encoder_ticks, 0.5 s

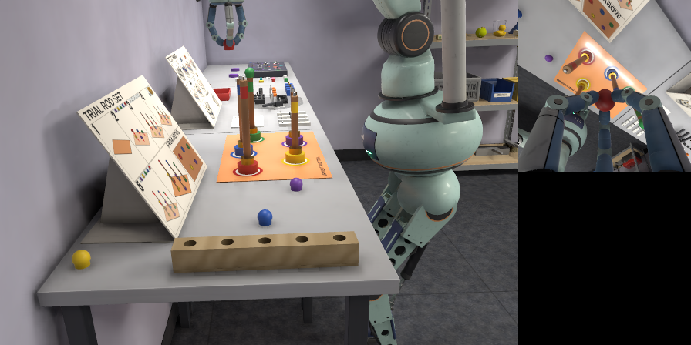R joints -10 12 91 -2 70 91, 465 82 337, 0 0 -100, 17 -98 0, 23, tips 0 -18 145, 17 10 145, -18 10 146. Torso joints 285. Base. Camera 391 1320 433, 1 -94 -35, -100 1 -4
1930,2180,3085,2030,2845,3082,23,0,-18,145,17,10,145,-18,10,146,285,0,0,2048

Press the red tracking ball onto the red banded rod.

1809,2176,3149,2019,2790,3208,8,0,5,132,-13,-7,123,13,-7,123,285,0,0,2048
